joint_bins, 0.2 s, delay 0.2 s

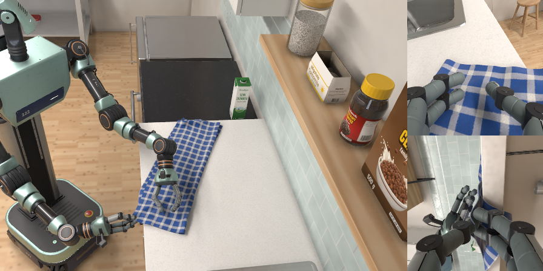R joints 26 2 57 109 -54 74, 696 -76 916, 62 76 17, 11 13 -99, 0, tips 0 -4 146, 12 6 147, -12 4 147. L joints 49 -8 55 34 -61 27, 781 25 953, 58 -61 -54, -80 -56 -23, 26, tips 0 22 146, 12 -21 147, -12 -21 147. Torso joints 672. Camera 1348 -702 2194, -38 62 -68, 80 59 9

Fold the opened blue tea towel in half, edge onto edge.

128 128 128 128 128 128 1 128 128 128 128 128 128 128 128 128 120 124 141 127 120 126 53 128 128 128 128 128 128 128 128 128 128
